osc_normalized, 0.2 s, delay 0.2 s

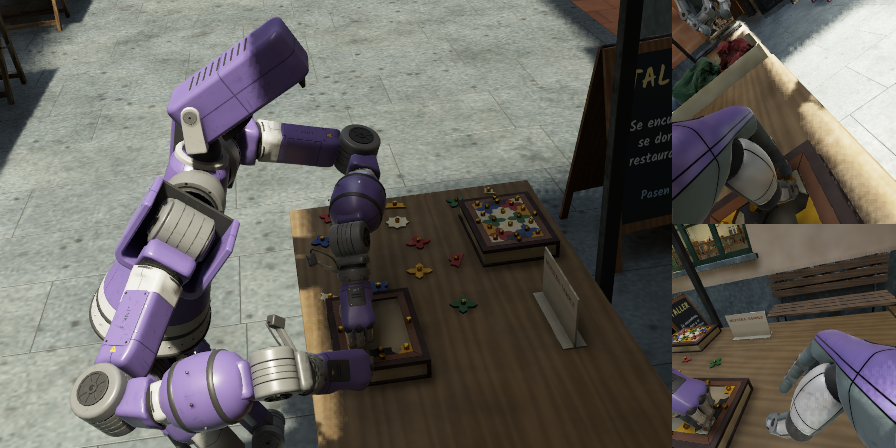R 336 -346 212, -5 71 -70, 100 6 0, 15, tips 15 26 124, 15 68 125, 6 44 74, -10 40 66. L 331 -127 68, 0 0 -100, -13 99 0, 1, tips 15 -35 124, 16 -57 126, 7 -45 63, -10 -43 56. Base. Camera 438 -1413 1135, -8 85 -51, 100 4 -9

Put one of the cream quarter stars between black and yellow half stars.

[0.000, 0.000, 0.000, 0.000, 0.000, 0.000, 0.70, 0.000, 0.000, 0.000, 0.000, 0.000, 0.000, 0.000, 0.000, 0.000, 0.000, 0.000, 0.000, -0.005, -0.006, -0.003, 0.000, 0.000, 0.000, 1.00, 0.000, 0.000, 0.000, 0.000, 0.000, 0.000, 0.000, 0.000, 0.000, 0.000, 0.000, 0.000, 0.000, 0.000, 0.000]
